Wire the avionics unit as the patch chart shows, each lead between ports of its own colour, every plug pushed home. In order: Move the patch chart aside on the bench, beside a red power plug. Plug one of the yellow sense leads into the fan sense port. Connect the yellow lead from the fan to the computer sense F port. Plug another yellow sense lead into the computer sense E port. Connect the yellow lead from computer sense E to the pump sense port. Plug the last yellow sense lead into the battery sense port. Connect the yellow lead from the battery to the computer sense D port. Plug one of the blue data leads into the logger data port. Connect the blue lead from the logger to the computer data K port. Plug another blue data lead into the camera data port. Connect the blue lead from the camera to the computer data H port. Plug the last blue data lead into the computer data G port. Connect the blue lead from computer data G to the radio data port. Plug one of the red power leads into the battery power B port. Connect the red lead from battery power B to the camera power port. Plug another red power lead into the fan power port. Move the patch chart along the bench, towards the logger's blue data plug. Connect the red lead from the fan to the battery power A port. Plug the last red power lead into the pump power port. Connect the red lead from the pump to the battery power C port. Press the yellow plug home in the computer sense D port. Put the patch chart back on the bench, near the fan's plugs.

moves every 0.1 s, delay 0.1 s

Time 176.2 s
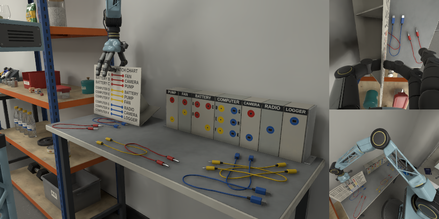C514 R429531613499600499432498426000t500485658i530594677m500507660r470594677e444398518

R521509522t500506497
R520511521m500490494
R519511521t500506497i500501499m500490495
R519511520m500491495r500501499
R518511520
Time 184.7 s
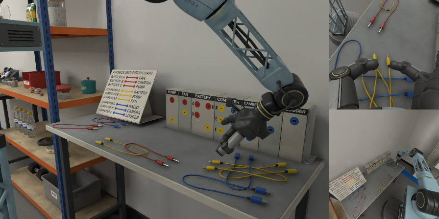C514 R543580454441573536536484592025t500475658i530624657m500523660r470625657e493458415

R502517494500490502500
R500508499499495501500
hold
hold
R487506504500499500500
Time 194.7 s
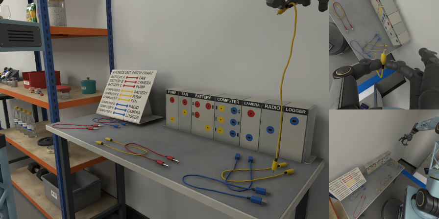C514 R576472433505593537595484526006t500483658i530594676m500512661r470594677e461372409

hold
R495492508
R490486518
R482487533t500511493i500501500m500482488r500501500
R477497542t500510494m500484490
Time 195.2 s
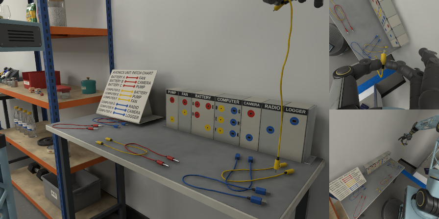C514 R573469437505593537595484526006t500483658i530594676m500512661r470594677e460369410

R474503547
R474506548
R472508547t500512492m500481487
R472511547500501500500t500514491m500478484
R471515545500504500500t500511493i500498501m500482488r500498500
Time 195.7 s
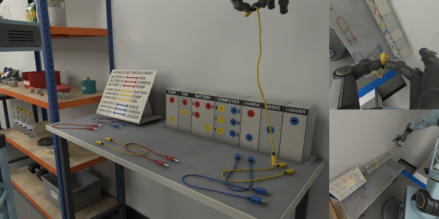C514 R560471462505593537595484526006t500483658i530595676m500512661r470595677e452360420

R471518544500507500500t500512492m500481487r500499500
R471520543500510501500t500511493m500482488
R470522542500512501500t500513492i500500499m500479486
R471526540500513500500t500515490m500476483
R471529538500513500500t500517489m500473481r500501500
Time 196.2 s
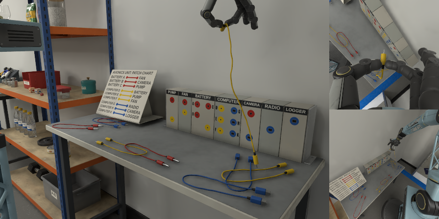C514 R547480482510593536598485513006t500483658i530593677m500512661r470593677e446354431

R473531536500513501500t500519487i500501500m500471477e497499521
R475534534500513501500t500521486m500468475
R476538533500513501500
R477540532500513500500
R478541531500513500500
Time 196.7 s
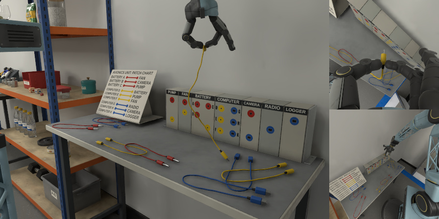C514 R532500502517593532598487487006t500483658i530594676m500512661r470595677e445354443

R480542530500513500500
R482544528501513500500
R482546528502513500500
R483546526504513498500
R483547525507512497500
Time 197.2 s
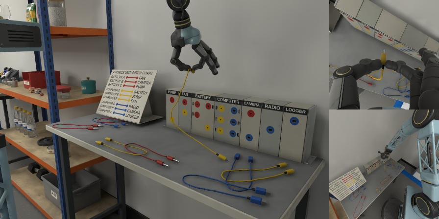C514 R523523517524593529592488464006t500483659i530594676m500512661r470594677e451362459

R483548524510511495500
R484548522512511494500e548547473
R485547523513512493500e546553482
R485546526514511492500e539556499
R485546526513511491500e530556519
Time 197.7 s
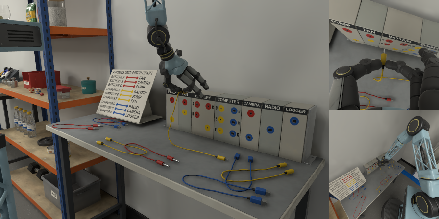C514 R515547530539584538581488443006t500483659i530594676m500512661r470594677e470382456

R486545525512511491500e520554536
R489543522509510493500e514551539
R493539520506509496500e510547534
R500531516503507497500
R504524511502505498500
